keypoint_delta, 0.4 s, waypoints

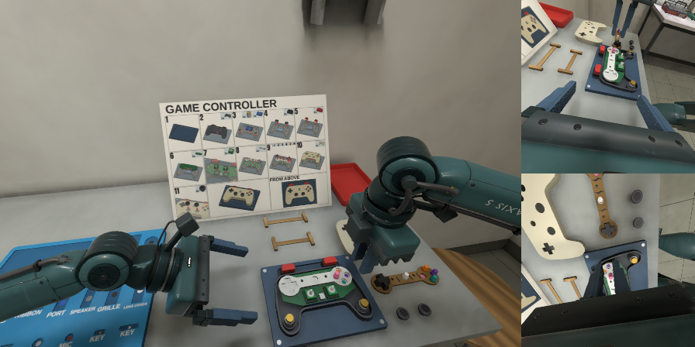R 185 374 250, 0 100 0, 18 0 -98, 17. L -29 387 220, 85 50 14, 16 0 -99, 110. Base. Head 0 36. Camera 449, 0 58 81, 100 0 0

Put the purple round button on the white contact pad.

R660515516503501500502501500 L500500500 B500500500
